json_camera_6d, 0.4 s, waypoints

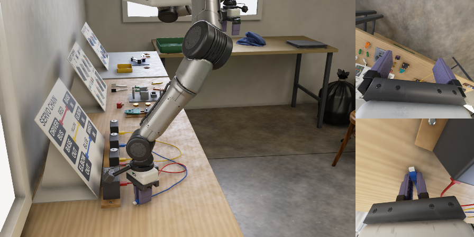R -103 233 1154, 0 93 37, -61 -29 73, 13. L 242 -414 1841, 0 93 37, 46 33 -82, 94. Base. Camera 1475, 0 -93 -37
{"right": {"position": [-0.103, 0.233, 1.154], "rotation": [-0.789, 0.227, -0.570, -0.614, -0.294, 0.732], "gripper": 0.013}, "left": {"position": [0.242, -0.414, 1.841], "rotation": [0.887, -0.169, 0.430, 0.462, 0.328, -0.824], "gripper": 0.094}, "base": [0.000, 0.000, 0.000]}

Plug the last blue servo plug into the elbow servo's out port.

{"right": {"position": [-0.104, 0.206, 1.147], "rotation": [-0.794, 0.224, -0.566, -0.609, -0.294, 0.737], "gripper": 0.006}, "left": {"position": [0.242, -0.414, 1.841], "rotation": [0.887, -0.169, 0.430, 0.462, 0.328, -0.824], "gripper": 0.094}, "base": [0.000, 0.000, 0.000]}
